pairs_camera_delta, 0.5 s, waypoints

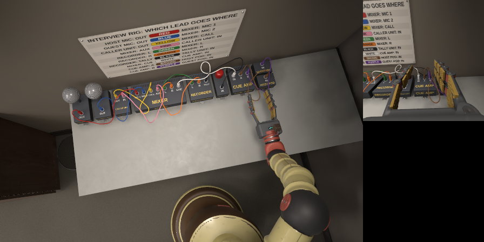R 340 -105 1118, -19 -94 29, 98 -18 4, 65. Base. Camera 1294, -1 -21 -98

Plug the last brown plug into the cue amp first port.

position x=+3 y=+9 z=-28 rotation rx=+1.0 ry=+0.1 rz=-0.2 grip=+5 | base forward=+0 left=+0 turn_left=+0.0
